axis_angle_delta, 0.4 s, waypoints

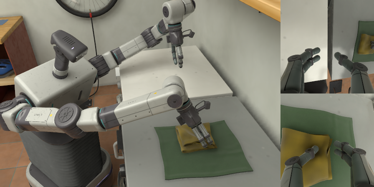R 882 107 896, 50 14 -85, 68 -68 29, 40, tips 0 -32 146, 12 25 147, -12 26 146. L 621 360 1030, 20 -5 -98, 66 -73 17, 36, tips 0 27 145, 12 -26 147, -12 -26 147. Camera 1121 -531 1559, -53 63 -57, 79 61 -5

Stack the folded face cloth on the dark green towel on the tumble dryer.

right position: 0.6 -0.5 0.4; rotation: -0.03 -0.73 -0.68 0.1; gripper: 3.5; thumb: 0.0 0.5 0.0; index: 0.0 0.0 0.0; middle: 0.0 0.0 0.0
left position: 0.0 0.0 0.0; rotation: 0.97 0.22 0.06 0.1; gripper: 3.6; thumb: 0.0 0.0 0.0; index: 0.0 0.0 0.0; middle: 0.0 0.0 0.0
